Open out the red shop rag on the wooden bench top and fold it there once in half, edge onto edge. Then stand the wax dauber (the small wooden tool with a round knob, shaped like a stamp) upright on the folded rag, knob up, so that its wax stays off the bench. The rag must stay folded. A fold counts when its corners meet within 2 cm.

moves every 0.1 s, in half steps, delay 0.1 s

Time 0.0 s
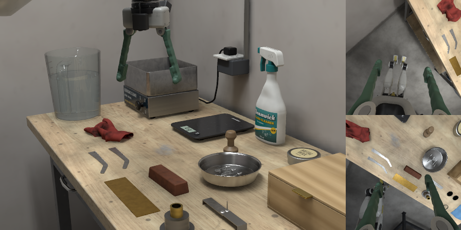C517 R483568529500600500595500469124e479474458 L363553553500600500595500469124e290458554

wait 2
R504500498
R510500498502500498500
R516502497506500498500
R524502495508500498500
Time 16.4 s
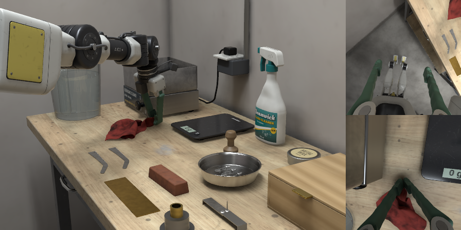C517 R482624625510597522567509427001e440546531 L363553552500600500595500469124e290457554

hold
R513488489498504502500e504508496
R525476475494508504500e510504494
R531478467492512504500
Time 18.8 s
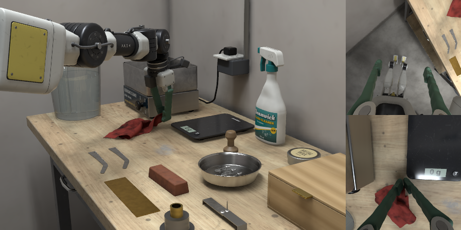C517 R489620618508598515561507421001e443545529 L363553552500600500595500469124e290458554

hold
hold
hold
hold
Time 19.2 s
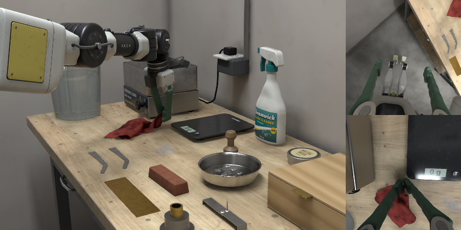C517 R489620618508598515561507421001e443545529 L363553552500600500595500469124e290458554

hold
hold
hold
hold
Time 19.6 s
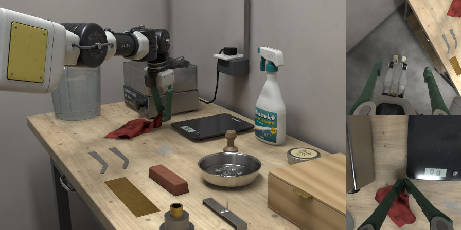C517 R489620618508598516561507421001e443545529 L363553552500600500595500469124e290458554

hold
hold
hold
hold
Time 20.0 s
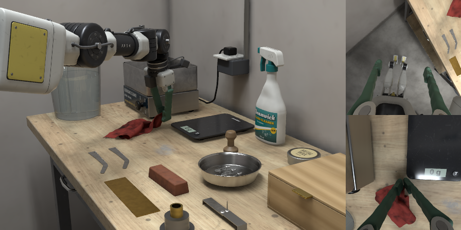C517 R489620618508598515561507421001e443545529 L363553552500600500595500469124e290458554

hold
hold
hold
hold
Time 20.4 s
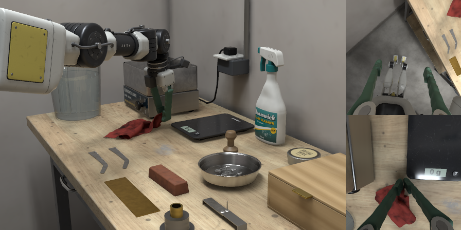C517 R489620618508598515561507421001e443545529 L363553552500600500595500469124e290458554

hold
hold
hold
hold
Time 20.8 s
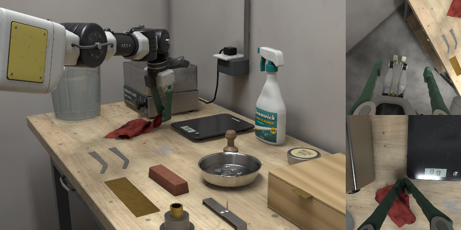C517 R489620618508598515561507421001e443545529 L363553552500600500595500469124e290458554

hold
hold
hold
hold
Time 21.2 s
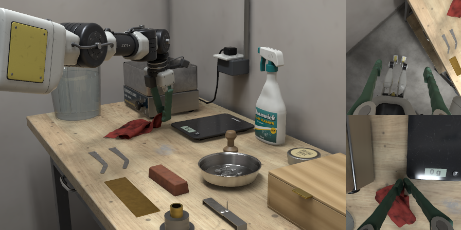C517 R489620618508598515561507421001e443545529 L363553552500600500595500469124e290458554

hold
hold
hold
hold
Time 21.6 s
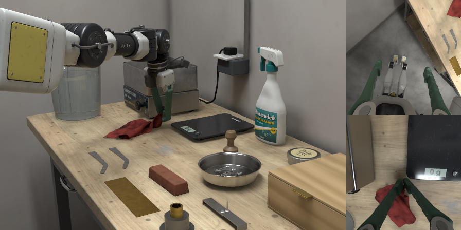C517 R489620618508598516561507421001e443545529 L363553552500600500595500469124e290458554

hold
hold
hold
hold
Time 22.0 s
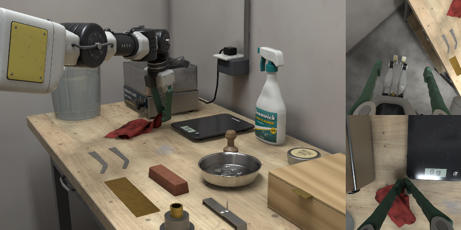C517 R489620618508598515561507421001e443545529 L363553553500600500595500469124e290458554

R500500500500502500523
hold
hold
hold
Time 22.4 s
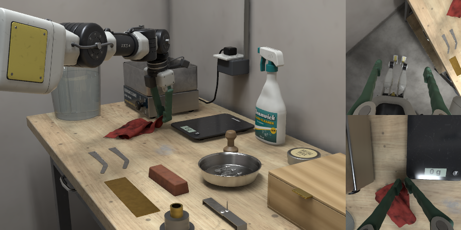C517 R489620618508598515560507420015e443545529 L363553552500600500595500469124e290458554

hold
R494486500e502520494
R484468495e505542486
R482458491e499548486
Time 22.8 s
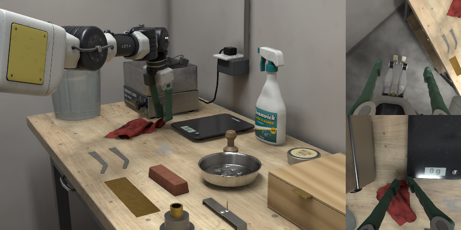C517 R488618618508598515560507420024e443547529 L363553553500600500595500469124e290458554

R475464487500502502500
R455486482500506504500
R443502478500508504500
R435510473500508504500
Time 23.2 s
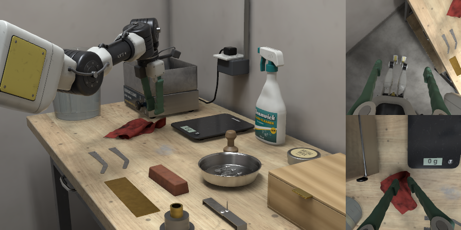C517 R481612615508598516558508419024e441560526 L363553552500600500595500469124e290458554

R423510469500510504500
R413510466500510504500
R409510464500512504500
R407512464500512504500
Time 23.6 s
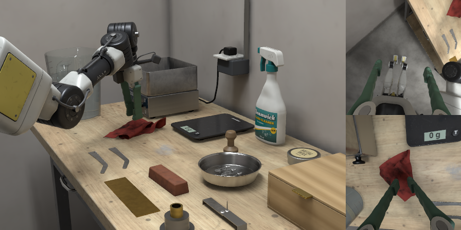C517 R464614608507598517551511415024e429578521 L363553552500600500595500469124e290458554

R409512466500512504500
R427508473500508504500
R463504484500504504500
hold
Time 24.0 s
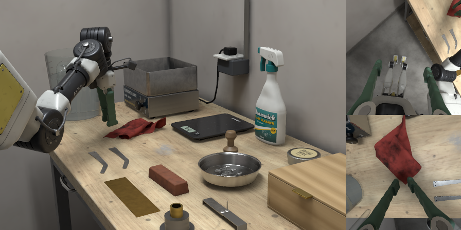C517 R447615601506598517545513411024e417590515 L363553552500600500595500469124e290458554

hold
hold
R500520502488500503500
R500538502478500507500
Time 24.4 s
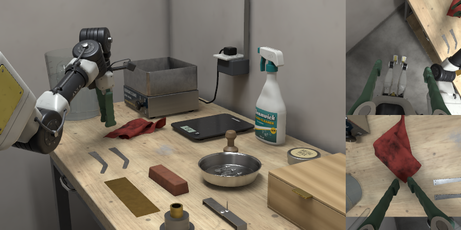C517 R447616601505599516544512411024e416591515 L363553552500600500595500469124e290458554

R502542502478500507500
R500538500482500505500
R500530498
R500522500
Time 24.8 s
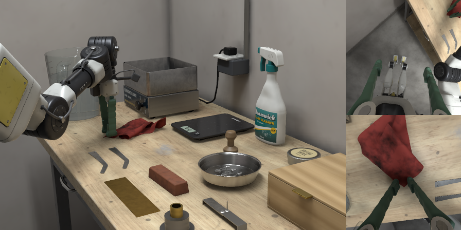C517 R447625601501600500544500410024e420584520 L363553553500600500595500469124e290458554

R498512500
hold
R500510500
hold
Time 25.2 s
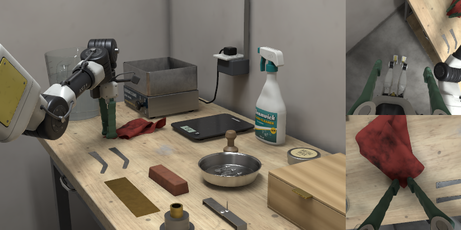C517 R447626601501600500544500410024e420584520 L363553552500600500595500469124e290458554

R500510500500500502490
R500510500500500502490
R500510500498500500490
R500510500498500500490
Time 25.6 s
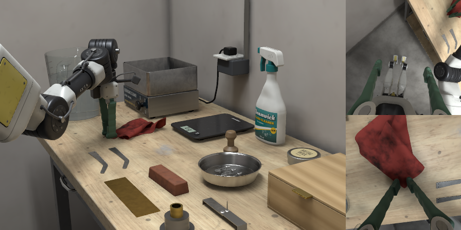C517 R447626601500600500544500410015e420584520 L363553552500600500595500469124e290458554

R500508498500500500493
R500508498500500500493
R500508498500500502493
hold
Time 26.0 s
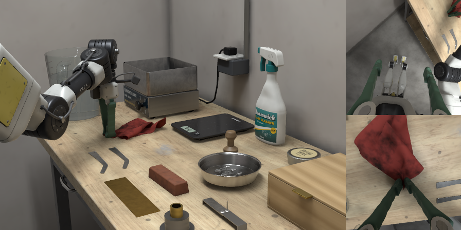C517 R447626601501600500544500410004e420584520 L363553552500600500595500469124e290458554

R500506500500500500495
hold
hold
hold
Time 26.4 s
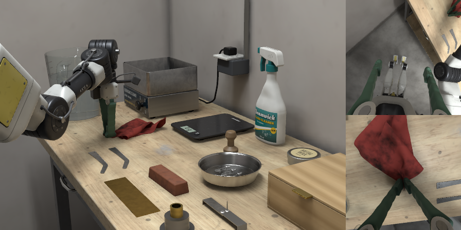C517 R447627601500600500544500410002e420584520 L363553552500600500595500469124e290458554

hold
hold
hold
R487470511508502498500
R475438527516504495500
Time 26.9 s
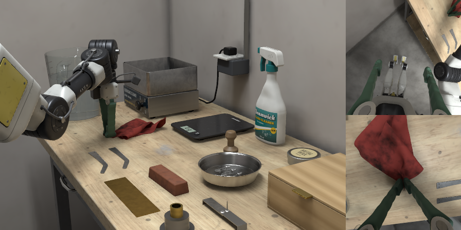C517 R447626601500600501543501410002e420584520 L363553552500600500595500469124e290458554

R458428534518508495500
R447438532514510499500
R433464529508512502500
R425492525502516504500
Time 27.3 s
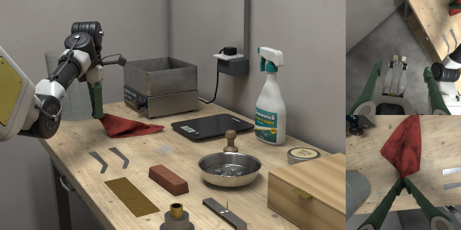C517 R437612608504599513538511408002e415584521 L363553552500600500595500469124e290458554

R430526505494518504500
R439550483492516506500
R451554474494512506500
R461544472496510504500
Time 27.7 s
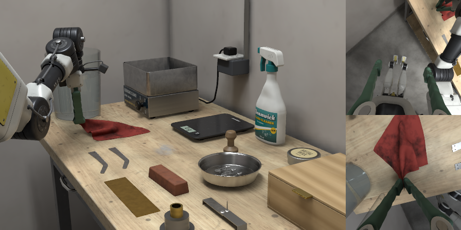C517 R422619608502600509526508404002e409586521 L363553553500600500595500469124e290458554

R471538475498508502500
R477534479
R487520487
R496508496
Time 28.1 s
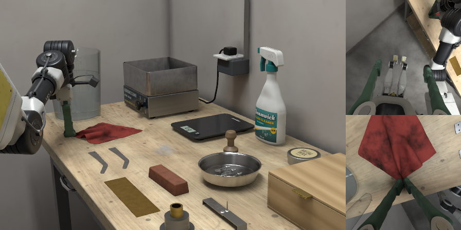C517 R416626603501600507521507403002e405592516 L363553552500600500595500469124e290458554

R500502500498502500500
R500502500
hold
hold
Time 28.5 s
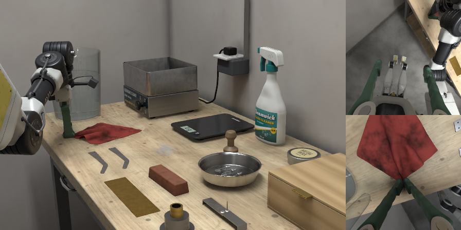C517 R416626603501600507521506402002e405593515 L363553552500600500595500469124e290458554

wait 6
R500502500500500500530
hold
hold
hold
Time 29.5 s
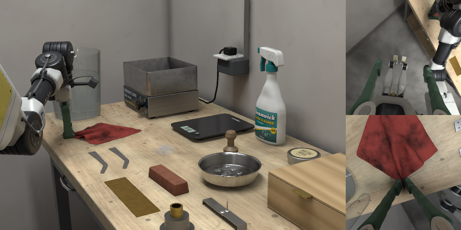C517 R416626603501600507521507402011e405593515 L363553552500600500595500469124e290458554

hold
hold
hold
hold
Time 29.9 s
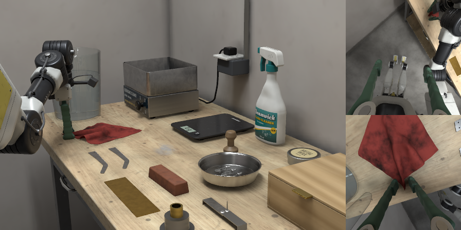C517 R416626603501600507521507402031e405592516 L363553552500600500595500469124e290458554

hold
R512476495516490497540
R526448493530478491540
R546452496529466487540
R560478499519460483540
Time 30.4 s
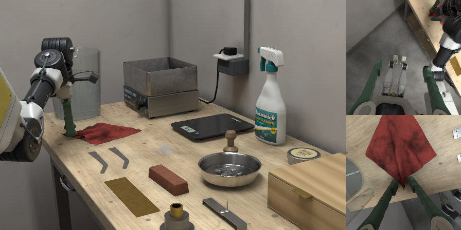C517 R418620602503598519528517406036e405597511 L363553553500600500595500469124e290458554

R564498501511460480540
R558506503505464478500
R540520506489482474500
R524532507477498469500
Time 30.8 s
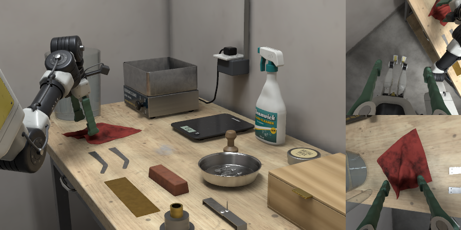C517 R431618602509595530557520420088e409600507 L363553553500600500595500469124e290458554

R514536505481504477500
R506532502492504490500
R500518502
hold
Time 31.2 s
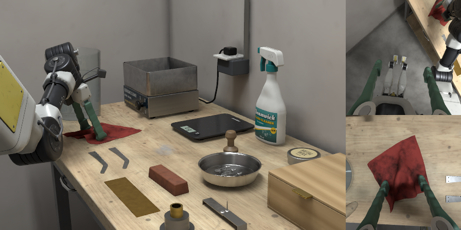C517 R435625603526595518559500419088e418596509 L363553553500600500595500469124e290457554

hold
hold
R500512500498500502531
hold
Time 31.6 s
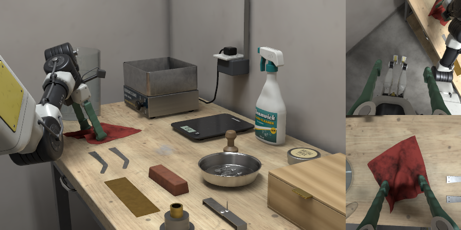C517 R435625603526595519559500419089e418596509 L363553552500600500595500469124e290458554

R500512500500500500500
hold
R502510498
hold
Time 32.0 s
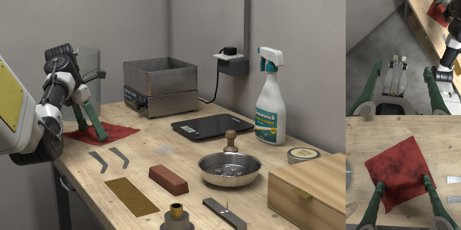C517 R435626604526595519559500419120e418596509 L363553552500600500595500469124e290458554

hold
R500508492
R499508484
R497508480
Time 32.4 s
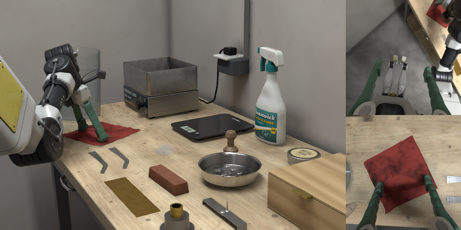C517 R435626603526595519559500419120e418596509 L363553552500600500595500469124e290458554

R497506480
R499502488
R500494496
R500478498e489494512
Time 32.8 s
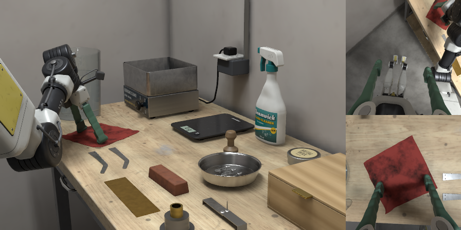C517 R435625600526595518559500419120e418598506 L363553552500600500595500469124e290458554

R500466500
R500476500
hold
hold
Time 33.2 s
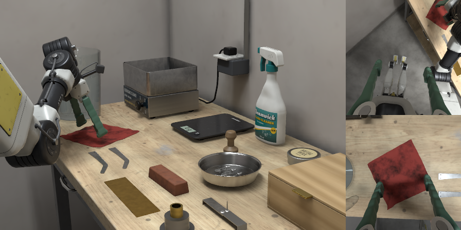C517 R435620599525595518559500419120e416597508 L363553552500600500595500469124e290458554

hold
R507498512494474500460
R515494525490448500460
R519492529488440499460
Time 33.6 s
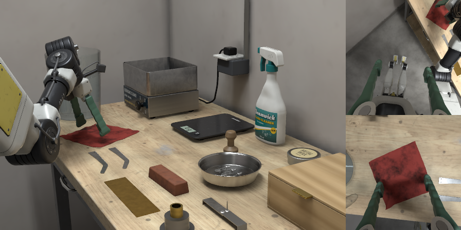C517 R436620601523595519569498428118e416597509 L363553552500600500595500469124e290458554

R519494527488438497460
R519494527490438498460
R521494525490440498460
R521494527488440497460
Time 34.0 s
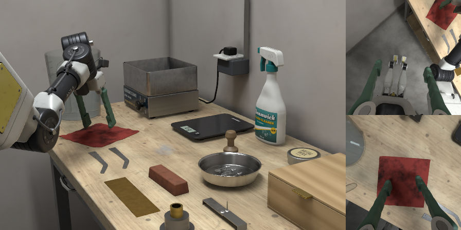C517 R440619607515597519594492468065e415591516 L363553553500600500595500469124e290458554

R519494527488440499500
R519494527488440499500
R519492525490440498500
R521492525490440498500
